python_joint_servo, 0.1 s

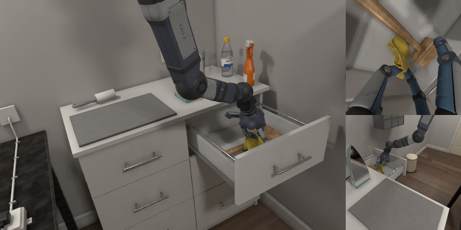R joints 104 8 65 0 -50 26, -100 -416 749, -9 -38 -92, -62 -70 35, 0, tips 0 -8 148, 90 0 145, 1 9 148, -90 0 145. Torso joints 573. Base. Camera -411 496 1359, 56 -69 -46, -80 -58 -11
arm.servo_j([1.809, 0.147, 1.128, -0.005, -0.869, 0.451])
arm.gripper.move(0.000)
arm.move_thumb(0.000, -0.008, 0.148)
arm.move_index(0.090, 0.000, 0.145)
arm.move_middle(0.001, 0.009, 0.148)
arm.move_ring(-0.090, 0.000, 0.145)
torso.move(0.573)
base.move(0.000, 0.000, 0.000)

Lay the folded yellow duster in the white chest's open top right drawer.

arm.servo_j([1.781, 0.169, 0.976, 0.000, -0.856, 0.476])
arm.move_thumb(0.000, 0.007, 0.140)
arm.move_index(0.089, 0.000, 0.145)
arm.move_middle(0.000, -0.011, 0.136)
